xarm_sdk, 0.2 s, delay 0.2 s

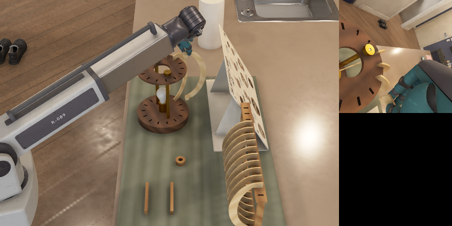R 719 322 1208, 33 8 -94, -27 96 -2, 0, tips 15 41 121, 23 58 122, 7 54 123, -8 29 64, -17 31 56. Base. Camera 277 -1150 2233, 19 74 -65, 97 -26 -1
arm.set_servo_cartesian([719.0, 321.5, 1207.8, -179.0, 19.9, -163.8])
arm.set_gripper_position(1)
arm.move_thumb(14.6, 40.5, 121.5)
arm.move_index(22.6, 57.6, 121.7)
arm.move_middle(6.6, 53.7, 122.6)
arm.move_ring(-7.7, 29.0, 63.9)
arm.move_little(-16.7, 31.0, 56.2)
base.move(0.0, 0.0, 0.0)

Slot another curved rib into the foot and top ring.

arm.set_servo_cartesian([711.3, 338.6, 1185.4, -179.7, 15.8, -158.1])
arm.set_gripper_position(0)
arm.move_thumb(12.8, 49.7, 117.6)
arm.move_index(22.2, 54.6, 120.9)
arm.move_middle(5.7, 45.8, 118.7)
arm.move_ring(-7.9, 29.3, 62.6)
arm.move_little(-16.1, 31.0, 56.8)
